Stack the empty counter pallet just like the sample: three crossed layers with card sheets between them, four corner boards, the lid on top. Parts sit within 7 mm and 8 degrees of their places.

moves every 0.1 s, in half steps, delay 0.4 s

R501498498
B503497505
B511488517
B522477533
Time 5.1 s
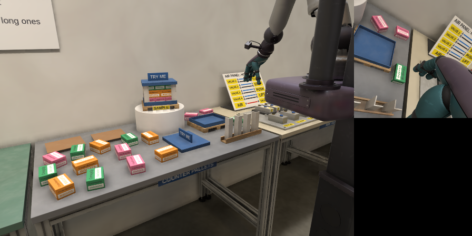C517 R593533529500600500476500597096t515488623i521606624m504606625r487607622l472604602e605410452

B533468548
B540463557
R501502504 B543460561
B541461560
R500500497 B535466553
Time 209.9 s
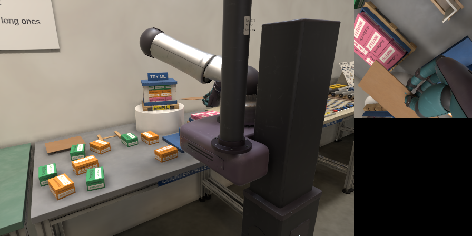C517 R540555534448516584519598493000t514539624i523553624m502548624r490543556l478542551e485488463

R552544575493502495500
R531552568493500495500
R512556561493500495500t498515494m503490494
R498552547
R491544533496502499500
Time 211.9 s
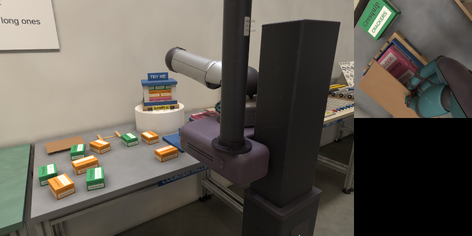C517 R557573561449528581525595483000t514539624i523552625m502549625r490543556l478542551e501503483

R504516500501502496500
R504522500504502495500
R504524500505502493500
R503526499
R503522499503502497500
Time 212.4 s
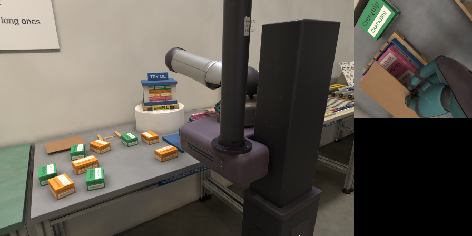C517 R557574561449528581526595483000t514539624i523552625m502548624r490543556l478542551e500504483

R503520499
R501516498t497516494i498493497
R501514498
R501510498
hold
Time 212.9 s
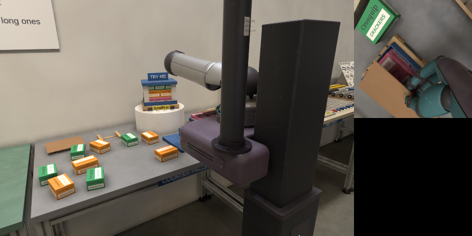C517 R558579561451528583529595485000t514539624i523552625m502548624r490543556l478542551e499507483

hold
hold
Rt498512495i499495498m503491495
Rt499504499i500498500m501497499
Rt500499500i500501500m499501500
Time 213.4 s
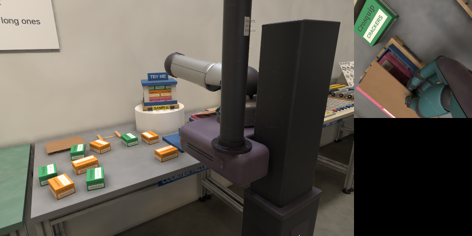C517 R558582561452528583529595485000t513539624i523552625m502548624r490543556l478542551e500509483

Rt500497500i500503500m498503500
Rt499495500i500506500m498505500
Rt500491500i501511500m499513500r500498504l501498502
Rt501494500i501508500m501512500r500499504l500499503
Rm503508500r500498507l501498506
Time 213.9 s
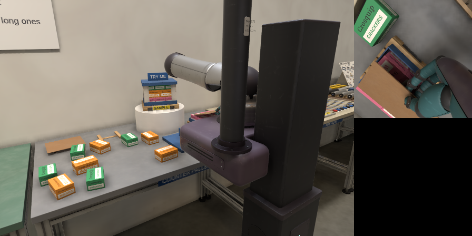C517 R558582561452528583529595485001t514537624i523554625m502550625r490543556l478542551e500509483

Rm504503500l500499504
Rt501500500r500500503
R501500498498500499500m502501500r500500502l500500502
R500504496492502499500r500500502
R499508493485504500500i500501500
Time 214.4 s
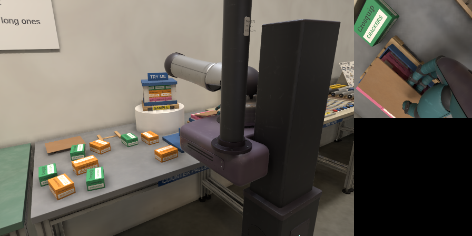C517 R558582561452528583529595485019t514530624i524564625m504564625r490540563l479540556e500509483

R497512490478506500500r500500501l500500501
R497514490476506501500
R499516493474506500500
R501516496474506500500l501500501
R504518500474506500500
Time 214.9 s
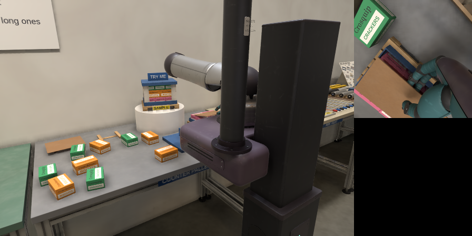C517 R558583561453533582528593478020t515529624i524564625m506565625r490540565l478539559e499508483

R504518500476504501500
R503512499482504501500
hold
hold
hold
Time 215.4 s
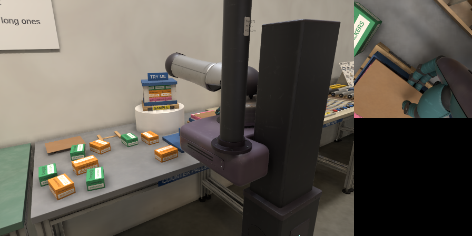C517 R558588560456548576526588460020t515529624i524565625m506565625r490540566l479539560e501509484

hold
R509498488500498500500e503506503
R517496479500496500500
R520488478500494500500
R516482483500494500500
R507482492
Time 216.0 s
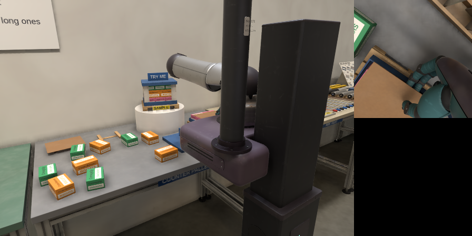C517 R558588560457550575526586457020t515529624i524565625m506565625r490540566l479539560e502509485

R501488498
R496494505
R494496510
R493498512
R493498512
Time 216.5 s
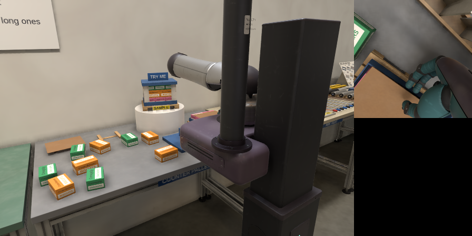C517 R561586557454550573527586457020t515529624i524565625m506565625r490540566l479539560e503508485

R493500512
R493500512
R496500509
hold
hold
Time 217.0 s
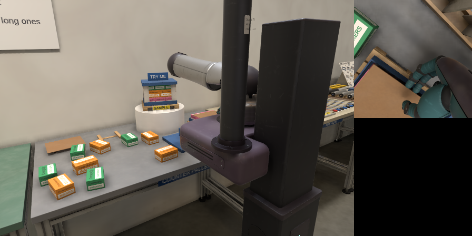C517 R559586559454551573527586457020t515529624i524565625m506565625r490540566l479539560e503509485

R501498498
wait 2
R500496494500502500500
R498494488500504500500
R490494483500508500500
R481494482502510501500
R481496488
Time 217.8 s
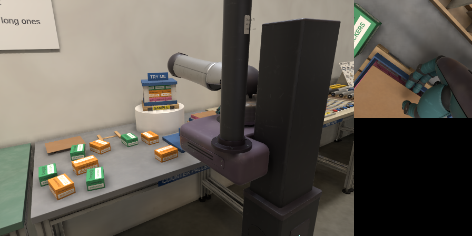C517 R559586560454550573527586457020t515529624i524565625m506565625r490540566l479539560e503509485

R486496497500506500500
R492498503
R495498507
R497498507
R497498507
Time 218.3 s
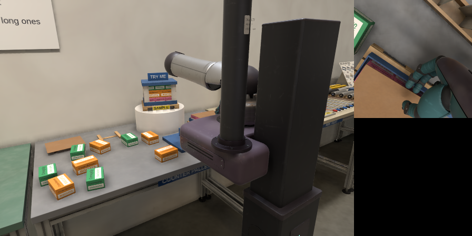C517 R556585558458550576525587457020t515529624i524565625m506565625r490540566l479539560e499507482

hold
hold
hold
R502474494t500493500i500507500m501507500
R503448488t500481500i500519500m501519500
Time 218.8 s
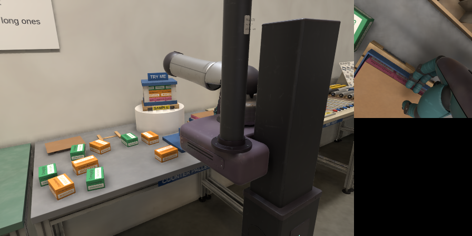C517 R555585560458550576525586456020t515529624i524565625m506564625r490540566l479539560e499507482

R500430483t500470500i500529500m500525501e487466484
R494428476499502502500t501468499i500533499m500530501
R490434472500512506500m500524500
R485438468497524512500t500487498
R480446464496534516500
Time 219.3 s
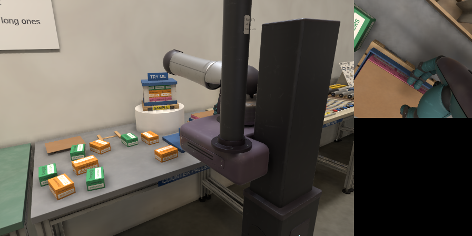C517 R555577558459550576524586456067t515506625i524589626m506587626r490540566l479539560e498504481

R475450460493540517500
R469456460493540517500
R467462459493542519500
R461468457494540519500e463472447
R460470456494542519500
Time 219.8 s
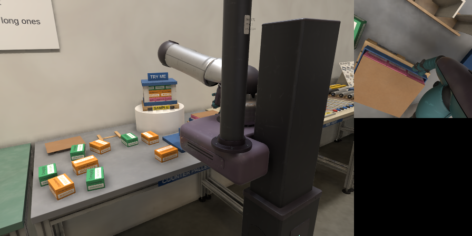C517 R552567553468549581511587451096t515488623i524606624m507606625r490540566l479539560e493495475

R457474452494540519500
R455478452493540519500
R451482450493540519500
R447484451492540520500
R443486449492540520500
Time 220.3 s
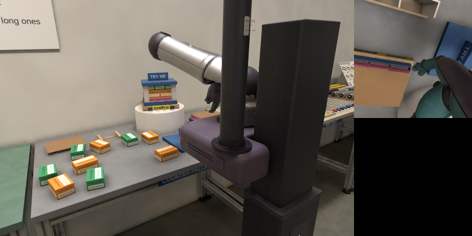C517 R545560545485550586485584448096t515487623i524606624m507606625r490540566l479539560e485489464

R440488450492540520500
R439490452493540519500e467488422
R437490453492540520500
R436490455492540520500
R435490457492540520500
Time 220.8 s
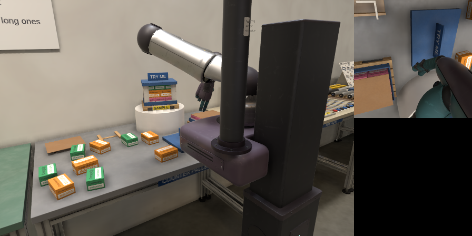C517 R534557535502553585460578452096t515487623i524606624m507606625r490540566l479539560e478483450

R435494459492540520500
R432498460492540520500e478500425
R432502460492540520500
R433504462491540522500
R434504467491538522500
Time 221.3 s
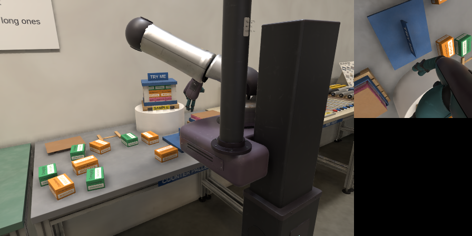C517 R521555526518559579437568463096t515487623i524606624m507606625r490540566l479539560e472481434

R435504470491538522500
R433504473491538522500
R432506477491538522500e491508451
R432506481491538522500
R433508484491538522500
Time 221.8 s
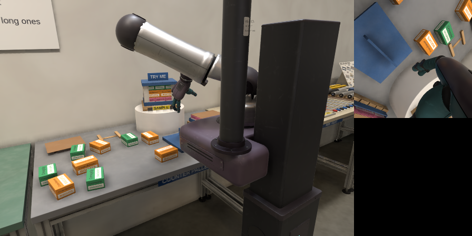C517 R508556519529567568420556479096t515487623i524606624m507606625r490540566l479539560e469481420

R435508485491538522500
R436508487489538522500
R437510490488538523500
R441512491488538523500
R445516493490538524500e494514487
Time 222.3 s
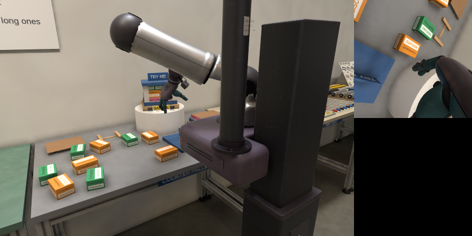C517 R494558514535576555409542499096t515487623i524606624m507606625r490540566l479539560e468482412

R448516496490538524500
R452516500490538524500
R454516503488538523500
R459518505488538523500
R460520508488538523500
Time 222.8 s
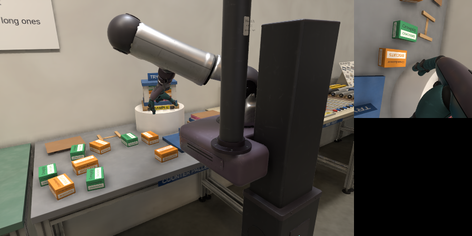C517 R481561513535585540407528522096t515487623i524606624m507606625r490540566l479539560e467484408

R464522509488536523500
R467522513490536524500
R471524512490536524500e495514517
R475526514488536525500
R478530517488536525500
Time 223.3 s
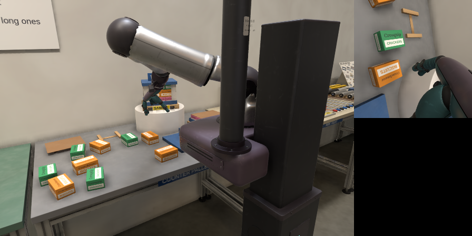C517 R472566513529593524412516544096t515487623i524606624m507606625r490540566l479539560e466485410

R482532519488536525500
R483534521488536523500
R486536520488536525500e494518530
R487538521488536525500
R490540520488534523500
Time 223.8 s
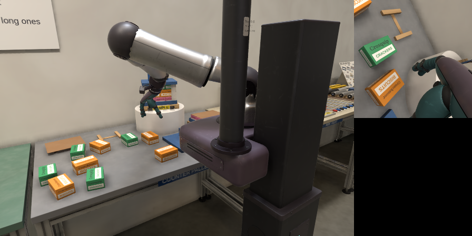C517 R466572516517598511424506565096t515487623i524606624m507606625r490540566l479539560e466487415

R493542517491526518500
R496542516
R497546514
R497546512e491538518
R500534506
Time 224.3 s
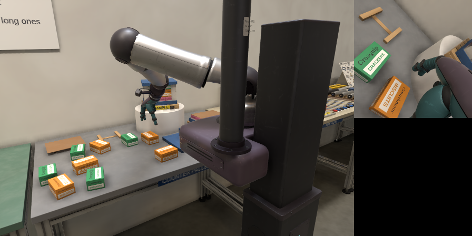C517 R462580520502600500441501581096t515487623i524606624m507606625r490540566l479539560e465491421

hold
hold
R503500499
hold
hold
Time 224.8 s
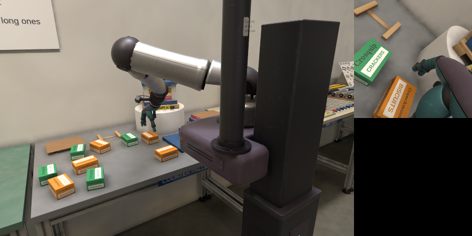C517 R461588522500600499443501582096t515487623i524606624m507606625r490540566l479539560e464496425

hold
hold
R504498501
hold
hold
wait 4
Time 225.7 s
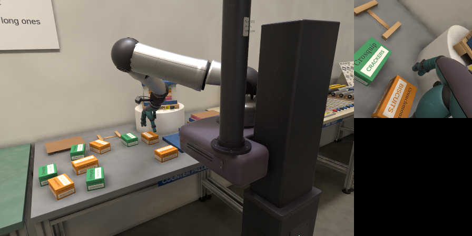C517 R461588522500600499443501582096t515487623i524606624m507606625r490540566l479539560e464496425

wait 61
R503504499
R503510497
R505518498
R505524498
R505530498502500501500
R503532499
R503532499
R504530500
R504526500e494526504
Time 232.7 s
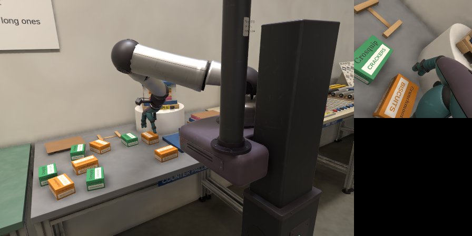C517 R462591522500600499443501582096t515487623i524606624m507606625r490540566l479539560e463499426

R503520499
R503512499
hold
hold
hold
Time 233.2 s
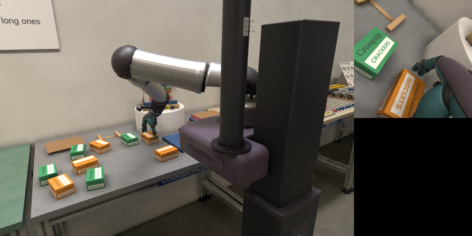C517 R462597522500600500443500582096t515487623i524606624m507606625r490540566l479539560e462503427

hold
Rt500509502i500494501m500496500
Rt500511502i500492501
Ri500493501m500495500
Rt500505500i500494500m500495500
Rt500499500i500497500m500495500
Ri500501500m500495500
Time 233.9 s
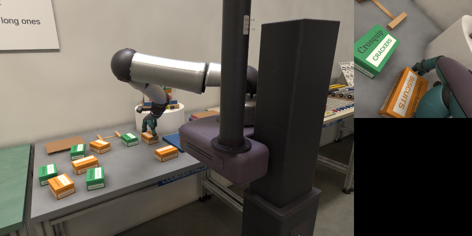C517 R462599522500600500443500582096t515492624i524602625m507604625r490540566l479539560e462504427

Ri500501500m500495500
Rm500495500
Rt500505501i500496501m500499500
Rt500510501i500495501m500498500r500500498l500500498
Rt500514502i500493501m500496500r500500497
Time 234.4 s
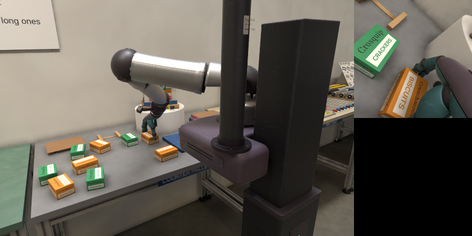C517 R462599522500600500443500582087t515495624i524598625m506596625r490540566l479539560e462504427

Rm500495500r500500497l500500497
Rt500511501m500494500r500500497
Rr500500497l501500498
Rr500500497l501501498
hold
Rr500501497l500500498
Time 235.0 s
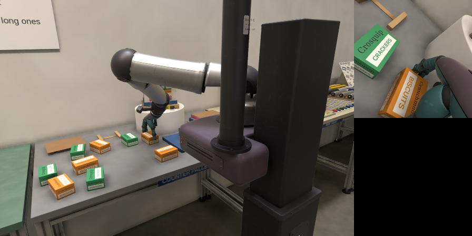C517 R462599522500600500443500582083t515498625i524595626m507596625r490540561l479540555e462504427

R503496499
R502490501i499494501r500501497l500500498
R502482501
R502470501
R500456500r499501499l500501499
R501436498e510458487
R507418494
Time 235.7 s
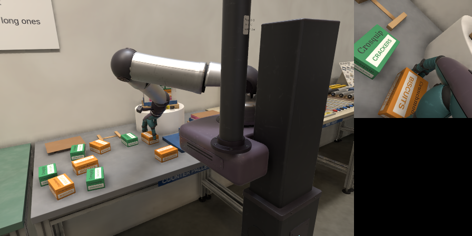C517 R462598522500600500443500582083t515498625i524595626m507596625r490541557l479540552e462503427

R519404484
R538402470e519428464
R560416453
R579434443
R594452443e519452469
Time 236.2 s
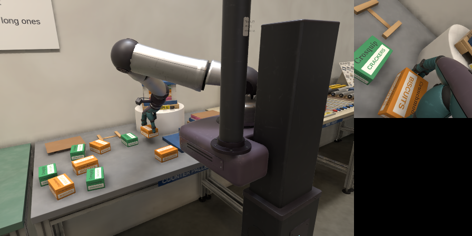C517 R462585521500600500443500582083t515498625i524595626m507596625r490542556l478541552e464494424

R607464459500502500500
R615472481
R620476507500504500500e516482552
R623480526
R622482540e519496592
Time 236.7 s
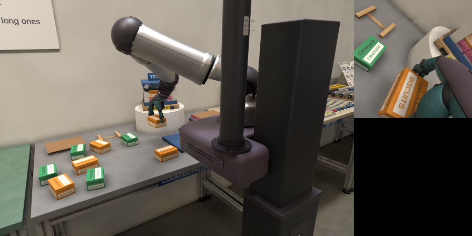C517 R477572511500600501443499582083t515498625i524595626m507596625r490542556l478541552e468482416

R618486549500502500500
R615488557500502500500
R611488562500504500500e535508611
R607490567
R603492571500504500500
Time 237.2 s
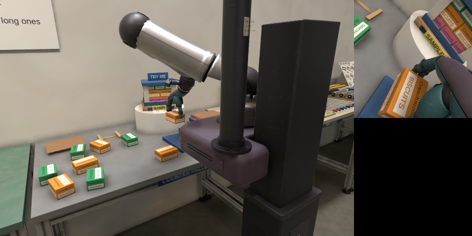C517 R501568516500600501445499583083t515498625i524595626m507596625r490542556l478541552e472479431

R595494579e550520606
R586496591500504500500
R571500602
R554504612
R535508617502502501500e550544580
